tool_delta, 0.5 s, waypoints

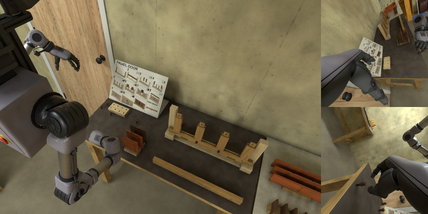R -361 1081 697, -14 78 60, -95 -29 16, 13, tips 15 27 125, 22 66 126, 5 43 74, -11 40 66, -27 38 59. L -532 767 980, -1 100 0, -100 -1 -6, 96, tips 15 12 123, 26 -105 124, 5 -106 125, -16 -106 122, -40 -102 103. Base. Camera 1141, 2 74 67, 100 -2 0

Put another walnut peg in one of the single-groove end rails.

R515493520500500499501t500499500i500500500m500500499r500500499l500500500 L500499500500500501500 B500500500
